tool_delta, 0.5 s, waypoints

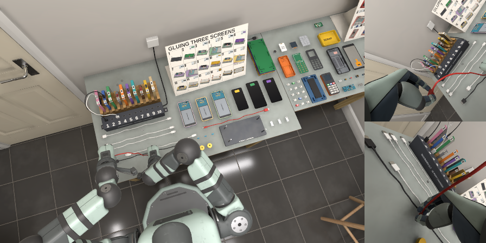R -115 1225 162, 9 100 2, -28 0 96, 4, tips 13 29 105, 20 45 106, 5 47 106, -8 34 55. L -255 950 118, -13 99 -4, 28 0 -96, 5, tips 13 -26 104, 13 -50 106, 6 -38 53, -9 -36 47. Base. Camera 1253, 2 96 26, 100 -2 0

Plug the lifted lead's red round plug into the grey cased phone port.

R500500500500500500496t500506499i499499499m500496498r500500497 L500500500500500500495t501491497i501510497m500500500r500500500 B500500500
